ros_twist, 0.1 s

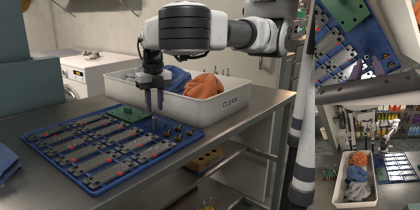R 572 40 94, 0 0 -100, -67 -74 0, 30. Base. Camera 205 821 403, 39 -86 -33, -91 -40 -3

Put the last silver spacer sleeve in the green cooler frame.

twist: {linear: {x: 0.000, y: 0.000, z: 0.000}, angular: {x: 0.00, y: 0.00, z: 0.00}}
gripper: {position: 0.030}
cmd_vel: {linear: {x: 0.000, y: 0.000}, angular: {z: 0.00}}
